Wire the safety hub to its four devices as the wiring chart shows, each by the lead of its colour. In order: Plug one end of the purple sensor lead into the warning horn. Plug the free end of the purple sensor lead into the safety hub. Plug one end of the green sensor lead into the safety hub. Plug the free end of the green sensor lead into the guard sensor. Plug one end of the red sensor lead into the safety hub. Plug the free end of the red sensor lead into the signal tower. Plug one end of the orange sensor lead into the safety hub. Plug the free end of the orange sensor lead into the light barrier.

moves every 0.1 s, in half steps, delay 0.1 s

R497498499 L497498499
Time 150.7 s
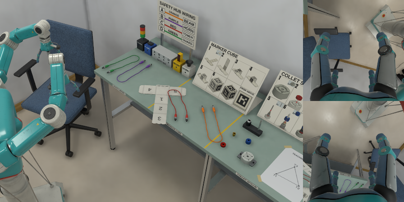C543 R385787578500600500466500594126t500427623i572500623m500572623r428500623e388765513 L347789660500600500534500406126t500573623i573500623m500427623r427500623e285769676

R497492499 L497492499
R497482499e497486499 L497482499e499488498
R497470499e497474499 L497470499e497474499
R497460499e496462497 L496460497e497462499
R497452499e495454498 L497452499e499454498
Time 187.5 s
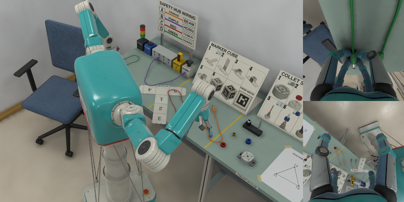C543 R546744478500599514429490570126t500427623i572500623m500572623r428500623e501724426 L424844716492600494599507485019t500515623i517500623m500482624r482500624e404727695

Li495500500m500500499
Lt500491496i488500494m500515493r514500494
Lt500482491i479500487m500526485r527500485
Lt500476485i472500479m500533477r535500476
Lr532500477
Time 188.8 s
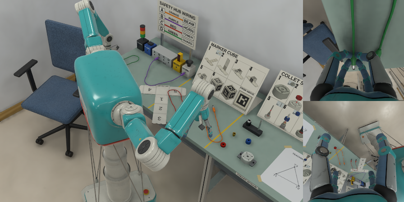C543 R546743479500599514429490570126t500427623i572500623m500572623r428500623e501724426 L424837715492600495598507483014t500512622i512500622m500485622r484500623e406718691

L538410463498550501500m499523487
L547420456498564501500t500484490i480500487m499524485r525500484
L553436453499568503500t500485491i481500488m499523487r523500486
L555450454499570503500m498523486
L557464458498570501500m498523486
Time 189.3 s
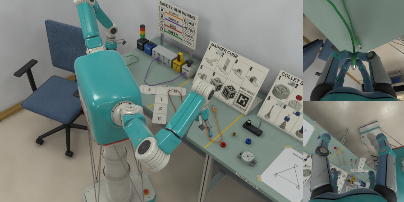C543 R546744478500599514429490570126t500427623i572500623m500572623r428500623e501724426 L436816704489599500575508435014t500513622i512500622m500485623r484500623e408703680

L561474461500570500500m498523486
L563484460500572500500m498523486
L563488460500570500500m498523487
L565490465500570500500m498523487
L565494469501570502500m498523486
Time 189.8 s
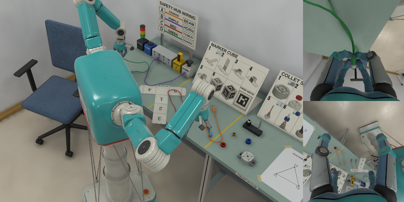C543 R546744478500599514429490570126t500427623i572500623m500572623r428500623e501724426 L453811693491599507518509402014t500513622i512500622m500485623r484500623e408707684

L564498477501566502500m498523486
L563502479498562501500m498523486
L555504484500554500500m498523486e481650565
L545502491501544497500t499485491m498523486e488658551
L542502495502538499500t499483490i479500487m498525485r526500484e505626536
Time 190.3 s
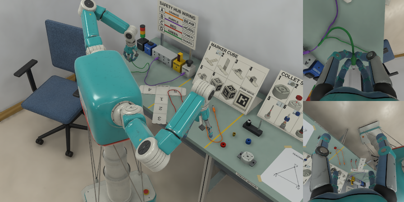C543 R546744479500599514429490570126t500427623i572500623m500572623r428500623e501725426 L470812688495599512461509409014t500513622i512500622m500485623r484500623e406739699

L543502492502540499500t499485491i482500488m497523486r524500485e527594522
L555510490500552500500t499485491m497523486
L569516495501564502500t499485491m497523486
L574522501503570501500m497523487
L578526508502570499500t499485491i482500489m497523486
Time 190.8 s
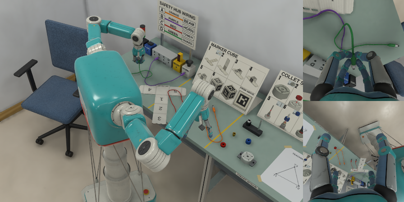C543 R546743479500599514429490570126t500427623i572500623m500572623r428500623e501725426 L486815686501599513422509439014t500513622i512500622m500485623r484500623e418763704

L581532518502570499500t499485491m497523486
L582538530502570499500t499484490i480500488m497524485r525500484
L587544544501560497500t499482488i477500485m497527482r528500481
L589548552501546497500t499480487i475500483m497530480r530500479e563548486
L573548551502528499500t499479486i474500481m497531478r531500477
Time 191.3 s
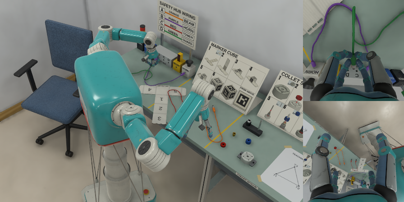C543 R546744479500599514429490570126t500427623i572500623m500572623r428500623e501725426 L509826694510599511401510495014t500512622i512500622m500485623r484500623e435776702

L550544546t499479486m497531478
L530536538i473500479r531500478
L519526529
L509512513t500482489i476500483m500528481r528500482
L502502504t500486492i481500488m500523486r523500487
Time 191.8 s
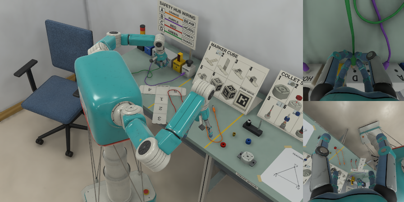C543 R546744479500599514429490570126t500427623i572500623m500572623r428500623e501725426 L520837704510599510401510503013t500512622i512500621m500485623r485500622e442781699

hold
Lr523500486
L500496500
L502496504
L508494512
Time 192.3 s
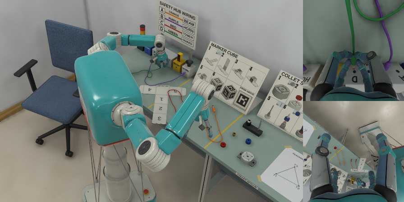C543 R546744479500599514429490570126t500427623i572500623m500572623r428500623e501725426 L521837705511599511401511503014t500512622i512500621m500485623r484500623e443781699

L513494518
L513496518
L510500515
L508498512
L509494509
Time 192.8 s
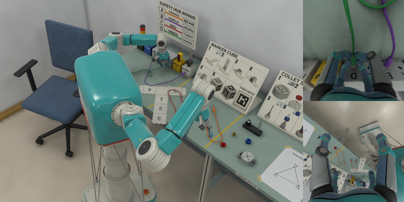C543 R546744479500599514429490570126t500427623i572500623m500572623r428500623e501725426 L524837709511599510401510503014t500512622i512500621m500485623r484500623e446781698

Lt500484491i479500487m500525485r524500485
Lt500482489i476500484m500528482r527500482
L502496504t500480487i474500481m500530479r530500479
Lt500479486i473500480m500531477r531500478
L503494505
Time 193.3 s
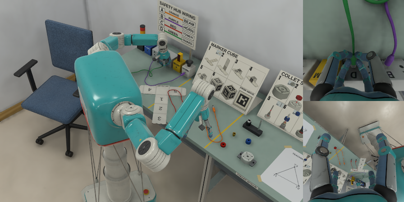C543 R546744478500599514429490570126t500427623i572500623m500572623r428500623e501725426 L525837709510599510401510503014t500512622i512500621m500485623r485500623e447781698

L507494510
L513494513503500496500
L517494516
L518494518
L514494515503500496500
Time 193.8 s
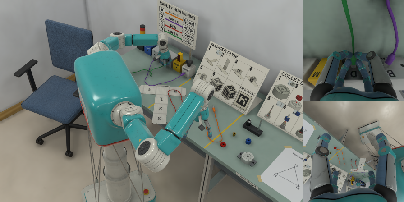C543 R546743478500599514429490570126t500427623i572500623m500572623r428500623e501725426 L526837710511599510401510503014t500512622i512500621m500486622r485500623e449781698

hold
hold
L504494504
L496496497
L496496497
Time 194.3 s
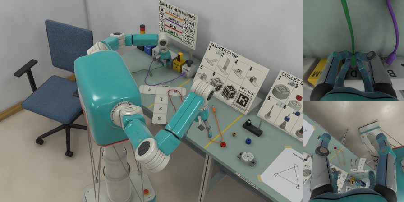C543 R546744478500599514429490570126t500427623i572500623m500572623r428500623e501725426 L526837710512599511401511503013t500512622i512500621m500485623r485500623e447781698

hold
Lt500482489i476500483m500528481r528500481
Lt500481487i474500481m500530479r529500479
Lt500480487m500531478r530500478
L497496499t500488492i482500488m500522486r521500486
L498496501t500505499i502500498m500502497r502500497
Lt500516501i516500502m500487500r487500500
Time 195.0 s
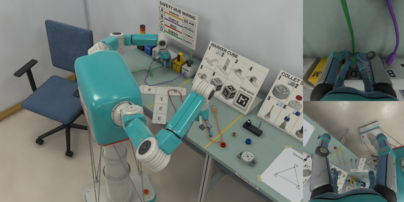C543 R546744479500599514429490570126t500427623i572500623m500572623r428500623e501725426 L526837710512599511401512503015t500513621i512500621m500485623r484500622e447781698

Lt500518501i519500502m500484500r485500500
Lt500515502i518500503m500483501r485500501
L498492501t500506501i509500501m500491501r488500501
L493474495i502500500m500498500r490500501
L482454487t500499500m500501500r491500501
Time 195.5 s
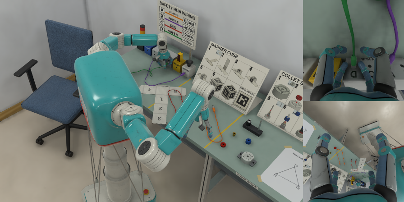C543 R546744478500599514429490570126t500427623i572500623m500572623r428500623e501725426 L525837710512599512401512503049t500531623i531500623m500469623r471500623e446781699

L458444479r498500501
L431440474500496500500r503500500
L409448474498470501500
L398460475496444502500
L402474478496428502500r502500500
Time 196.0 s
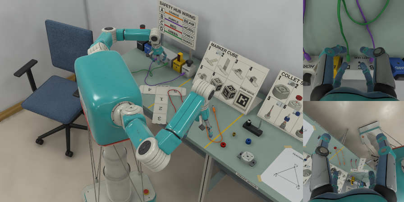C543 R546744479500599514429490570126t500427623i572500623m500572623r428500623e501725426 L508823704510599513401512488047t500530623i530500623m500470623r469500623e428772703

L409486483496422502500
L415494487496418502500
L418496488498418501500
L422496488498420501500
L425498488497420499500e449446492
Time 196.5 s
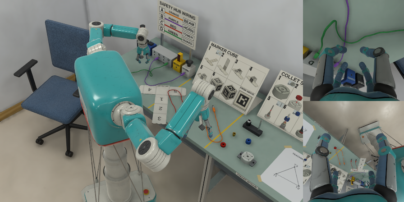C543 R546744479500599514429490570126t500427623i572500623m500572623r428500623e501725426 L482821700498599514442510419047t500530623i530500623m500470623r470500623e411762702

L428500489497420499500
L429500488497422499500
L440500492497436499500e473404482
L454500494497456499500e511370477
L463498494497464499500e538356470
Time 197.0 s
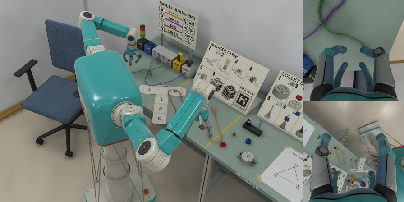C543 R546743479500599514429490570126t500427623i572500623m500572623r428500623e501725426 L465822697492599509497509400047t500530623i530500623m500470623r470500623e404737698

L462498496500464500500e541384466
L448500499499452498500e528408462
L423510494499434498500e516426461
L412518495499434498500
L417526495499446498500
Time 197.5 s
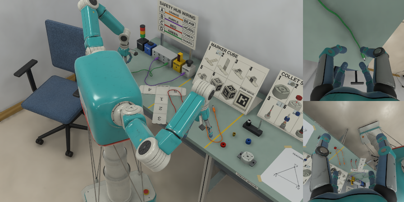C543 R546744479500599514429490570126t500427623i572500623m500572623r428500623e501725426 L450824696490599504544508410047t500530623i530500623m500470623r470500623e411712688

L433534496499466498500
L453542496
L474534497500498500500
hold
hold
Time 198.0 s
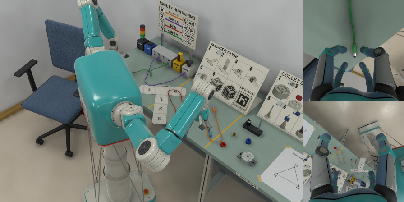C543 R546743479500599514429490570126t500427623i572500623m500572623r428500623e501725426 L436833695490600501562507422047t500530623i530500623m500470623r470500623e411714689

hold
L500498500
L500504500t500495500i495500500m500504500r505500500
L499526498500498500500
L498546496501496502500t500495500m500504500r505500500
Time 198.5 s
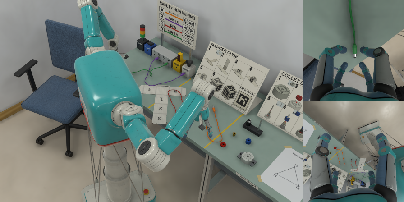C543 R546744478500599514429490570126t500427623i572500623m500572623r428500623e501725426 L437836695490600501562507422041t500526623i527500623m500472623r473500623e410718691

L496548497t500495500i495500500m500504500r505500500
L498538496t500495500i495500500m500504500r505500500
L498520496500500500500t500495500m500504500r505500500
L499506498t500495500i495500500m500504500r505500500
Lt500496501i496500501m500504501r505500500
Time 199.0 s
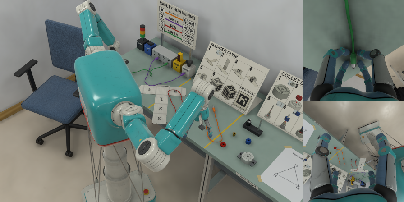C543 R546744478500599514429490570126t500427623i572500623m500572623r428500623e501725426 L437844694490599501563507423029t500519623i521500623m500477623r479500623e406728695

Lt500496501i496500501m500504501r505500500
Lt500496501i496500501m500505500r506500500
Lt500496500i496500500m500506499r506500499
Lt500495500i501500500m500502499r501500499
Lt500495497i492500496m500510495r509500495
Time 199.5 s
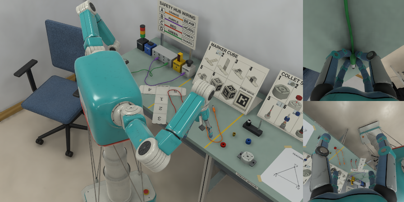C543 R546744478500599514429490570126t500427623i572500623m500572623r428500623e501725426 L437844694490600501563507423019t500513623i516500623m500481624r484500624e406728695

Lt500487492i480500488m500522487r522500487
Lt500481486i470500479m500532478r531500478
Lt500480486i470500479m500532478r531500478
Lt500481487
hold
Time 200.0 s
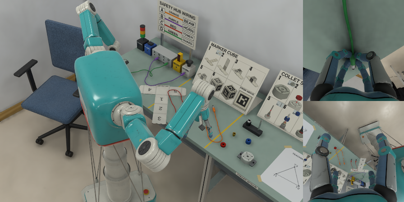C543 R546744478500599514429490570126t500427623i572500623m500572623r428500623e501725426 L437845694490599501563507423014t500511621i514500621m500483622r487500622e405729696

hold
hold
L496472502
L499444503500504500500
L504422504500522500500t500486492i478500487m500524486r523500486
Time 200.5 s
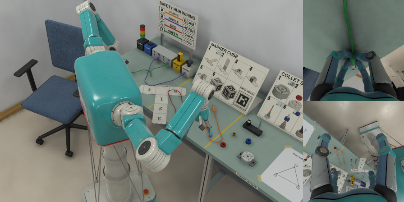C543 R546743479500599514429490570126t500427623i572500623m500572623r428500623e501725426 L436839695490599501562507422014t500511621i514500621m500483622r487500622e408721693

L509414509500542500500t500487493i479500488m500523487r522500487
L516414519500556500500
L525422528501566502500t500487492
L532436533501568502500
L538450539501568502500
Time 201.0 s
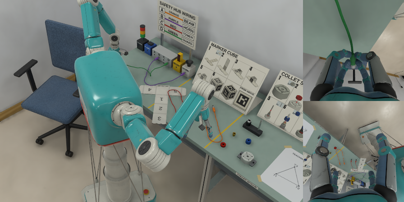C543 R546744478500599514429490570126t500427623i572500623m500572623r428500623e501725426 L442818701491599507515509401015t500511622i514500622m500483622r486500622e411704681

L543464546501570502500
L547476550501570502500
L546484551501570502500
L543490550501570502500
L547496550502570499500
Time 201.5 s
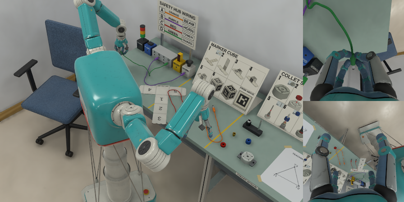C543 R546744479500599514429490570126t500427623i572500623m500572623r428500623e501725426 L453813713496599512457509410015t500511622i514500622m500483622r486500622e407711686

L547504550502570499500
L547512550503570501500
L547518548503568501500
L548526552502568499500
L549534554502570499500
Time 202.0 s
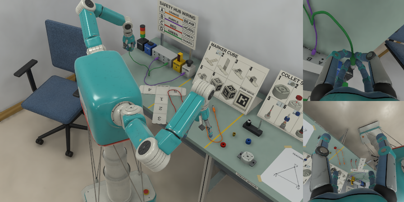C543 R546744478500599514429490570126t500427623i572500623m500572623r428500623e501725426 L467816726504599513411510456015t500511622i514500622m500483622r486500622e406731697

L548544556502568499500t500486491i478500486m500525485r524500485
L547552554504562498500t500484489i475500484m500528483r526500482
L542558548504538498500t500486491i478500486m500525485r524500485
L532556538502514499500t500484490i475500484m500527483r526500482
L523548524t500482488i473500481m500530480r529500479
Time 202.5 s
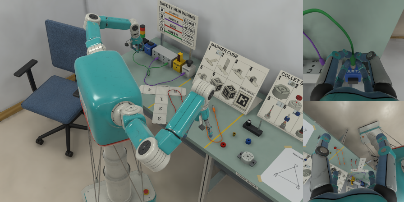C543 R546744479500599514429490570126t500427623i572500623m500572623r428500623e501725426 L480831740511599510401511503015t500511621i514500622m500483622r486500622e413759703

L514536515t500483489i474500483m500528482r527500481
L506518508t500485491i477500486m500525485r524500484
Lt500487492i479500488m500523487r522500486
hold
hold
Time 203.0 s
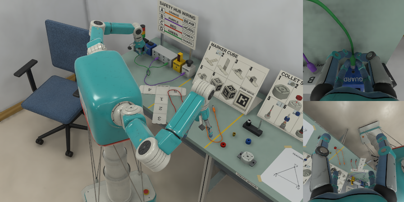C543 R546744478500599514429490570126t500427623i572500623m500572623r428500623e501725426 L483838743511599510401511504015t500511622i514500622m500483622r486500622e416764703

L508498507
L519498515
L521500514
L514500511
L510496511
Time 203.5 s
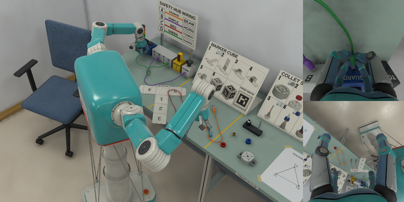C543 R546744479500599514429490570126t500427623i572500623m500572623r428500623e501725426 L486838746511599510401511504015t500511622i514500622m500483622r486500622e421768703

L509494509
L507494505t500486491i478500486m500525485r524500485
Lt500484490i475500484m500527483r526500483
Lt500482488i472500481m500530480r529500480
Lt500481487i471500479m500531479r530500478
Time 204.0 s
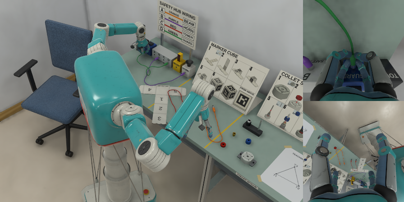C543 R546744478500599514429490570126t500427623i572500623m500572623r428500623e501725426 L487838747511599510401510504014t500511621i514500622m500483622r487500622e423768703

L504494503
L508494507
L515492512504500498500
L517490516
L520492517504500496500
hold
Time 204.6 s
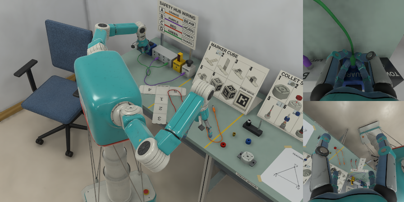C543 R546744478500599514429490570126t500427623i572500623m500572623r428500623e501725426 L489838749510599511401510504014t500511622i514500622m500484622r487500622e425769703

hold
hold
hold
L505494502
L496494493
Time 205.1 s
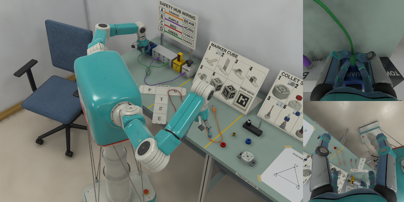C543 R546744478500599514429490570126t500427623i572500623m500572623r428500623e501725426 L489838749511599512401511504014t500511621i514500622m500484622r487500622e424769703

L495496494
L496496493
hold
hold
L497496495t500482488i472500480m500530479
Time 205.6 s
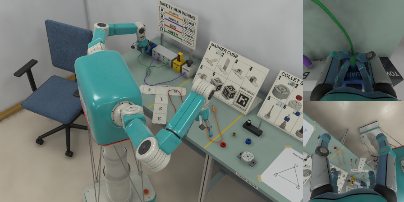C543 R546744479500599514429490570126t500427623i572500623m500572623r428500623e501725426 L489838748512598513401512504014t500511621i513500621m500483622r486500622e422768703

L500498496t500490493i481500488m500522487r520500487
Lt500506500i500500498m500503497r501500497
Lt500516501i514500501m500489500r486500500
Lt500519502i517500502m500486501r484500501
L498492496t500516502i518500502m500485501r483500501
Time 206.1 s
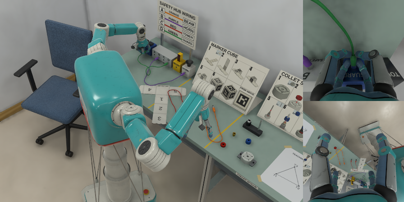C543 R546744479500599514429490570126t500427623i572500623m500572623r428500623e501725426 L489838748512598512401512504033t500524622i522500622m500477622r477500622e422769703

L497470490t500507501i509500501m500492501r489500501
L497448477t500501500i503500500m500498500
L498444447i499500500r498500500
L503450418r502500500
L514456399
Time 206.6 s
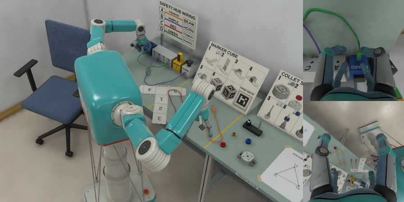C543 R546744478500599514429490570126t500427623i572500623m500572623r428500623e501725426 L489827736512598513401512504047t500530623i530500623m500470623r467500623e416759703

L526460386500506500500
L531468379498524501500
L535472377498542501500r501500500
L538476380498554501500
L538478380496562502500
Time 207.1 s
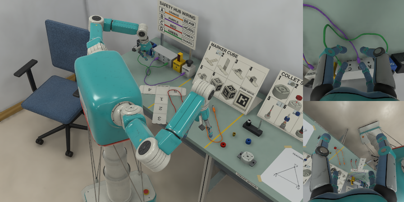C543 R546744478500599514429490570126t500427623i572500623m500572623r428500623e501725426 L497819704515598509406511532047t500530623i530500623m500470623r470500623e418757704

L537482378497568504500
L537486374499574503500
L542488374499578503500
L546488378499578503500
L546492383499580503500
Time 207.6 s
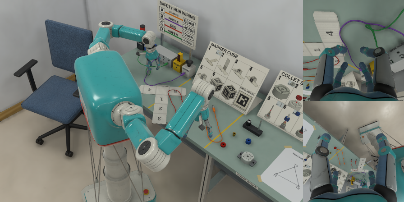C543 R546744479500599514429490570126t500427623i572500623m500572623r428500623e501725426 L510816666514599497455509589047t500530623i530500623m500470623r470500623e436768703

L545496384499582503500
L544498382501580502500
L543498380501578502500
L544500377501576502500
L544506377501574502500
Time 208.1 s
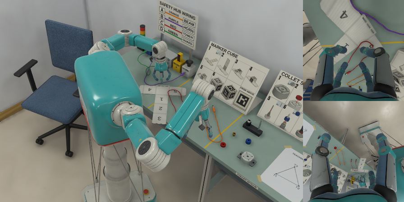C543 R546744479500599514429490570126t500427623i572500623m500572623r428500623e501725426 L520817636506599490522508597047t500530623i530500623m500470623r470500623e467777692

L544510382500570500500
L545512384500566500500
L545518385502560499500
L545526390502550499500
L540534402500532500500
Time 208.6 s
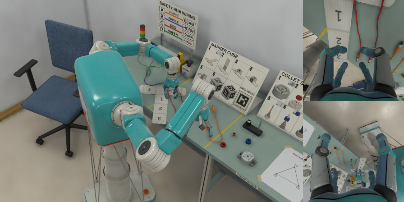C543 R546744478500599514429490570126t500427623i572500623m500572623r428500623e501725426 L533822604499599490573508568047t500530623i530500623m500470623r470500623e492779668

L532540421499516498500
L520542450
L509540473
L504524489
hold
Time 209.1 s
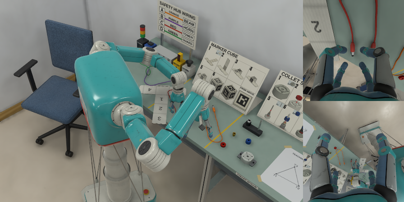C543 R546744479500599514429490570126t500427623i572500623m500572623r428500623e501725426 L538833591499599490577507563047t500530623i530500623m500470623r470500623e497783656

hold
hold
L495522503500502500500t500496500i496500500m500505500r504500500
L491548504
L493550504500502500500t500496500i496500500m500505500r505500500
L495538503t500496500i496500500m500505500r505500500
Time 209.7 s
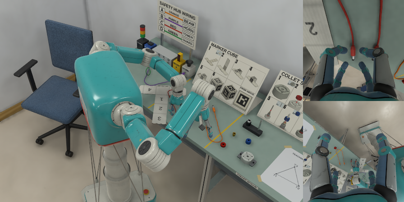C543 R546744479500599514429490570126t500427623i572500623m500572623r428500623e501725426 L537840592499599490578508562040t500526623i527500623m500473623r473500623e495787656

L496520500t500496500i496500500m500505500r505500500
L497508499t500496500i496500500m500505500r505500500
Lt500496500i496500500m500505500r505500500
Lt500496500i496500500m500505500r505500500
Lt500496501i496500501m500505500r505500500
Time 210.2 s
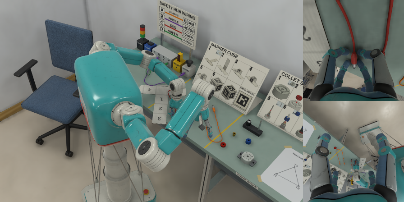C543 R546744479500599514429490570126t500427623i572500623m500572623r428500623e501725426 L537844592499599490578507562026t500520623i521500623m500481623r480500623e494789656

Lt500496501i496500501m500505500r505500500
Lt500496501i496500501m500501500r501500500
Lt500495500i495500500r500500499
Lt500499500i495500500m500500499
Lt500499499i499500499m500503499r503500499
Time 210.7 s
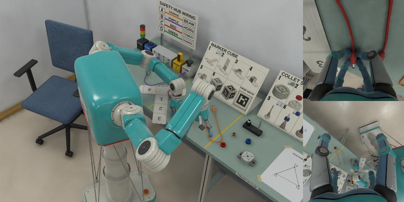C543 R546744479500599514429490570126t500427623i572500623m500572623r428500623e501725426 L537844592499600490578507562020t500515623i516500623m500481624r481500623e494788656

Lt500491495i487500493m500516492r515500493
Lt500482490i477500485m500527484r527500485
Lt500477486i470500478m500533477r532500478
Lt500479486m500531478
Lr530500479
Lt500480487
